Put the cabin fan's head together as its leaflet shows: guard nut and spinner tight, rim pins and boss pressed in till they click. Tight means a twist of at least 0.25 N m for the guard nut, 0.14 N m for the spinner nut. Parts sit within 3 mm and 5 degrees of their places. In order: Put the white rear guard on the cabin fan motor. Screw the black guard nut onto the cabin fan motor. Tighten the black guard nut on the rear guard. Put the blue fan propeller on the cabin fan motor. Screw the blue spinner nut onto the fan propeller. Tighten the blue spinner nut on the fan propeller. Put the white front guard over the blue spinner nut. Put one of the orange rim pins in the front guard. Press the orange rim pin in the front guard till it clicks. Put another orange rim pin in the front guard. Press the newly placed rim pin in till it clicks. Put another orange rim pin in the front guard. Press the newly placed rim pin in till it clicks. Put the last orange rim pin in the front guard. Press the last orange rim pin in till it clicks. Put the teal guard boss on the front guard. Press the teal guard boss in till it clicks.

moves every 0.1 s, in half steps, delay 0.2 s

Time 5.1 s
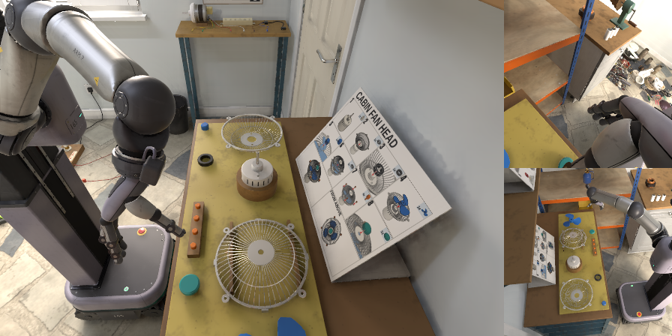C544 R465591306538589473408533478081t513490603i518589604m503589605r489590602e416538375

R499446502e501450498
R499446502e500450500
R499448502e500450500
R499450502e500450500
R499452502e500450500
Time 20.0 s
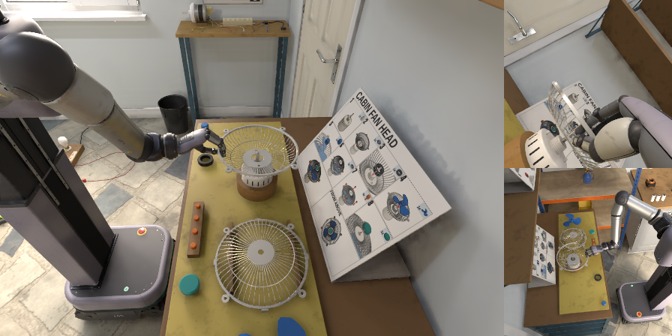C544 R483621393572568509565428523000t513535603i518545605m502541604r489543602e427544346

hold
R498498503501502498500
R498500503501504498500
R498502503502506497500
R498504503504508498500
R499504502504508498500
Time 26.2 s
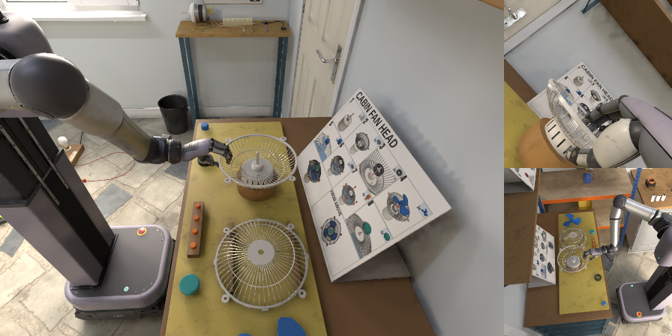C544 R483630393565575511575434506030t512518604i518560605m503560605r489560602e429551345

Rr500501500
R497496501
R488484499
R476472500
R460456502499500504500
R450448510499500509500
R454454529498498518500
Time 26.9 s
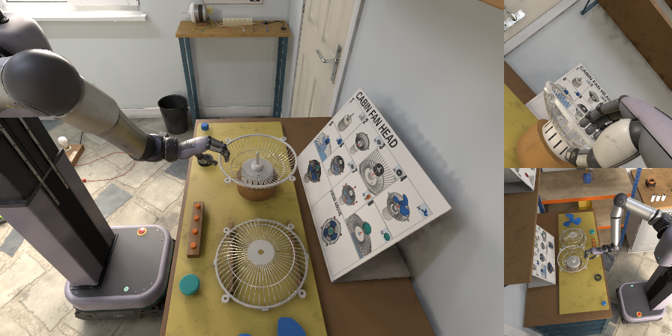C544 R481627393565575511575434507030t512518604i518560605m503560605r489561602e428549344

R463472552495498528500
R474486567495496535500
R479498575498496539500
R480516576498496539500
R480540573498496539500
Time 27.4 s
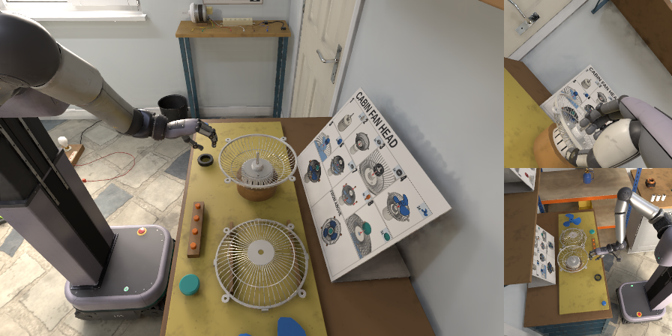C544 R472620401550586510585449509030t512518604i518560605m503560605r489561602e425538346

R483564568497496537500e532522560
R485580558498498532500e537544556
R489580545498498525500
R490570532498498518500
R494552520
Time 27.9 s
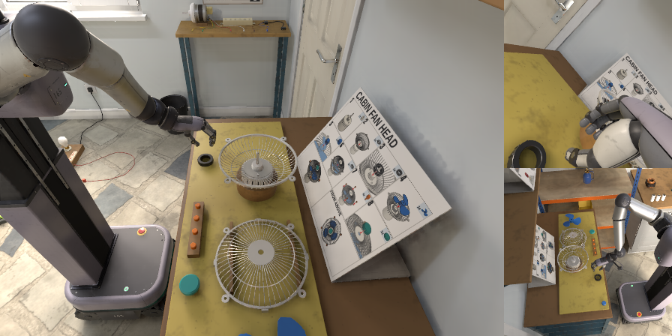C544 R467634416523597508596476512030t512518604i518560605m503560605r489561602e431540361

R496536509
R498520503
hold
hold
hold
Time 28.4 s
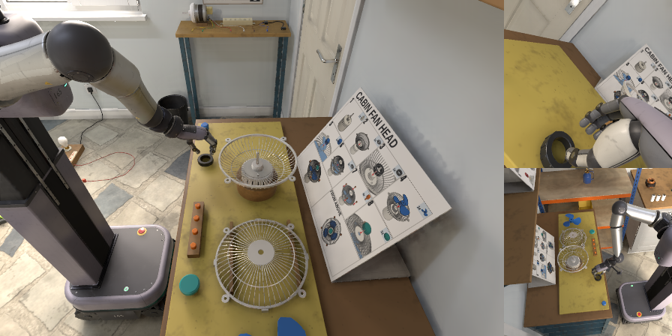C544 R467642418519598508597480513030t512518604i518560605m503560605r489561602e434546364

hold
Rt500497501i500505501m500502500r500499500
Rt500489502i501514502m500509502r501489494
Rt500479500i502521500m501519501r502475479
Rt501476498i502521498m502525500r502474462
Rt501481497i501515497m502521498r502485464
Ri501509498r501496475
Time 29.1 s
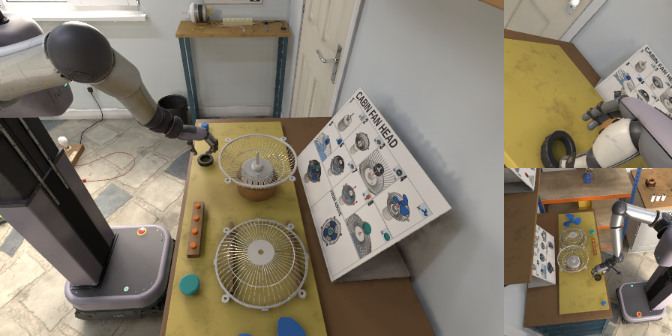C544 R467642418519598508597480513058t512504606i519577607m504573607r490543590e434546364

Rr500501490
Rr500500495
Rr500500497
R499500502t500507501i500495501m500496500
R499504502498500506500t500510501i500492501m500488500
R499510502497500512500
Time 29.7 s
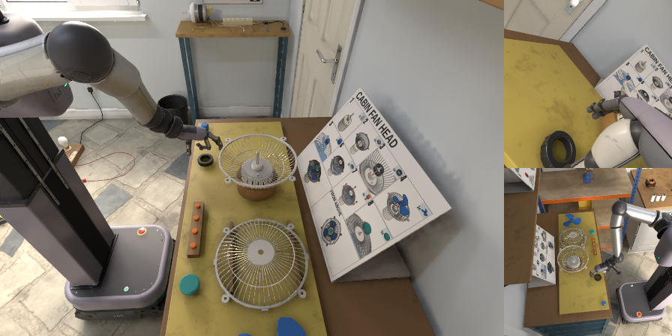C544 R467642418519598508597480513081t513489603i520589604m505589605r492534557e434546364

R501514503493500517500t500506500i500494500m500494500
R501518503491500520500t500505500i500498500
R502522504490500522500t500502500i500497500m500499500
R502526504493500522500
R501526503494500516500
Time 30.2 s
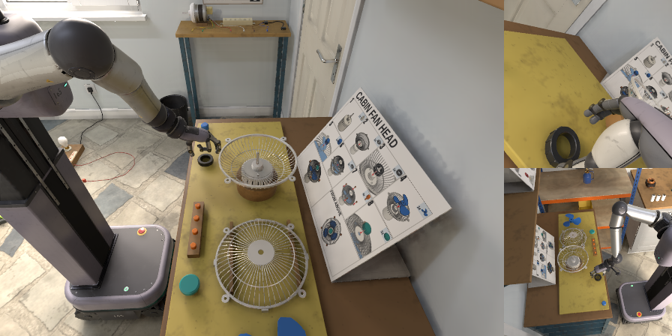C544 R466645418510599505599489513066t513501604i520579605m505579605r492534556e434545366

R499526502
R497522501498500503500
R497518501
R499510502
hold
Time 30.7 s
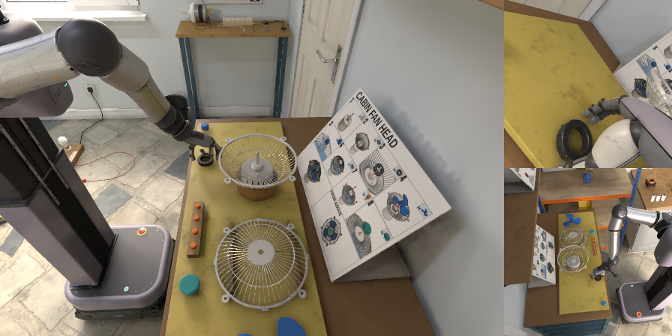C544 R466651419500600500599500513064t513501604i520578605m505578605r492534556e435546371

hold
hold
Rt500507500i500495500m500495500
hold
Ri500495500m500495500
Rt499506500i500495500m500495500
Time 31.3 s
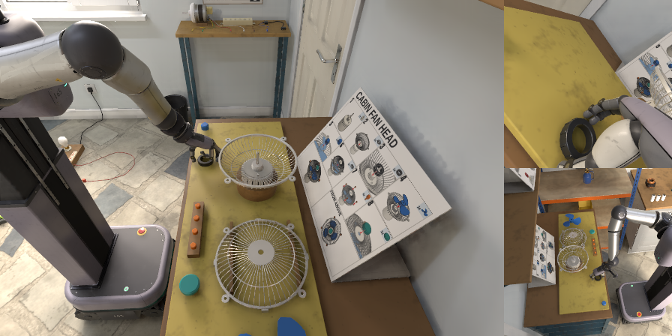C544 R466652419500600500599500513059t513504604i520575605m505576605r492534556e435548371

Rt499505500i500495500m500495500
Rt500505500i500495500m500495500
Rt500504500i500495500m500495500
Rt500500501i500499500m500500501
Rt500506500i500498500m500498500r500500499
Rt501512499i499496500m500496499r500500497
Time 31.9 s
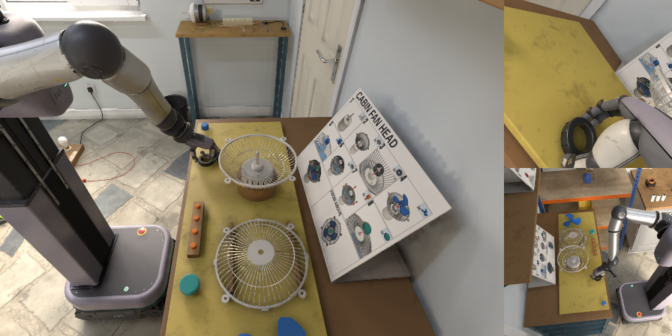C544 R466652419500600500599500513046t512510605i520568605m505569606r492534555e435548371

Rt501516497i499494499m500493498
Rt501514498i499493499
R497494501t501515498i499491499m500492499r500500498
R497484501r500500498
R500468500r500500498
R500450500r500500498e486462486
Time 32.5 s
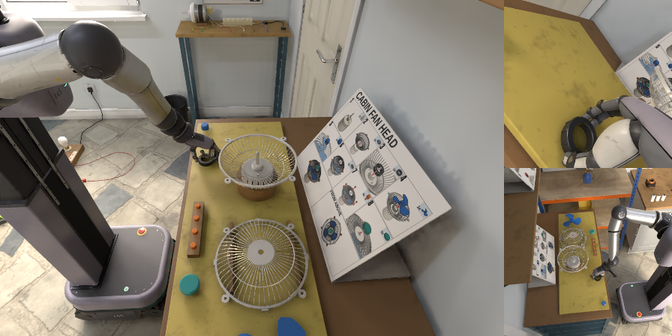C544 R466652419500600500599500513043t513512604i520568605m505568605r492534552e435547371

R502432497
R506414492500502500500i500492499r500500498
R509398487
R511386483
R517386475500502500500m500493498r500501499
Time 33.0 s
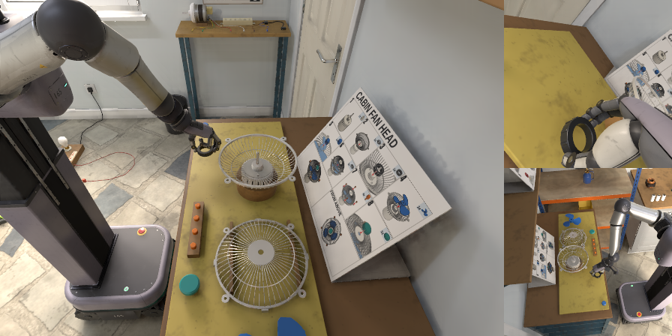C544 R467638417500600500599500513043t513512605i520567605m505568605r492534549e432538368

R528398459500504500500e441430470
R542424441500508500500e454454464
R552456426500508500500e472480462
R555482426498508499500r500501499e489498466
R549494434498508499500
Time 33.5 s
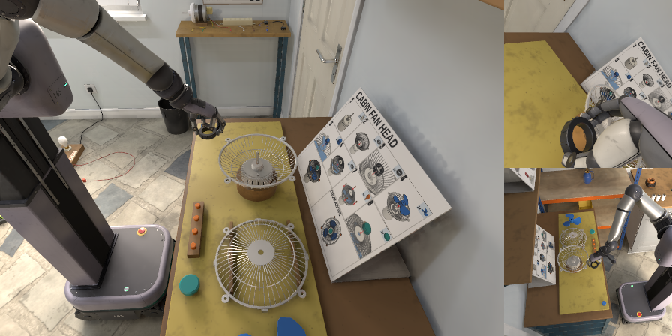C544 R473617409500600501600500510043t513512605i521567605m505568605r492535548e420521363

R537498448
R525498464498504499500
R515500478
R507500490
R502500497500502500500
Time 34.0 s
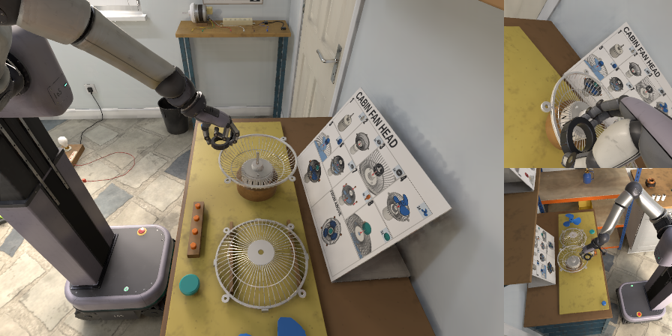C544 R483616396500600500600500505043t513512605i521567605m505568605r492536547e418522357

hold
R499498502
hold
B503499500
B515497500
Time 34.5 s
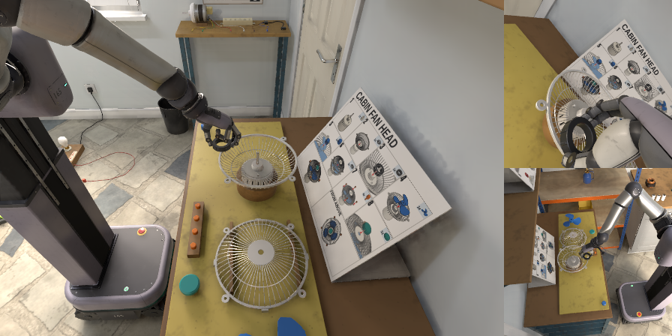C544 R483616395500600500600500504043t513512605i521567605m505568605r492536547e418522356

B531494500
B543491499
B547490499
B542491500
B530494500
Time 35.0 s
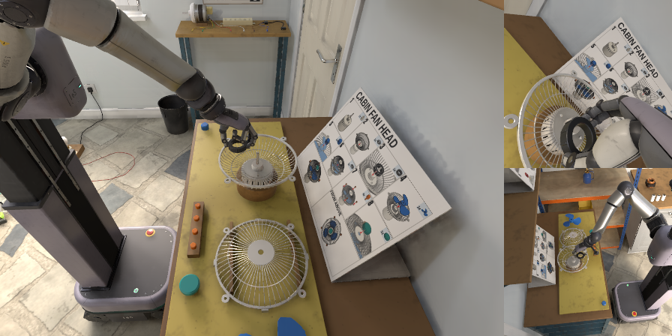C544 R497616393500600500600500504043t513512605i521567605m505568605r492536547e430522355

B513497500
hold
hold
hold
hold
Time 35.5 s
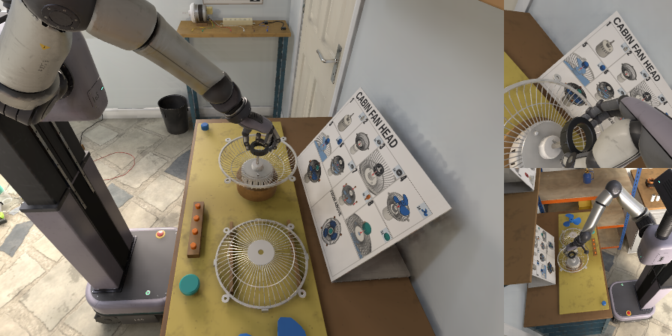C544 R508616391500600500600500504043t513512605i521567605m505568605r492536547e443522352

hold
hold
hold
R494508506500488500500
R496520507500478500500
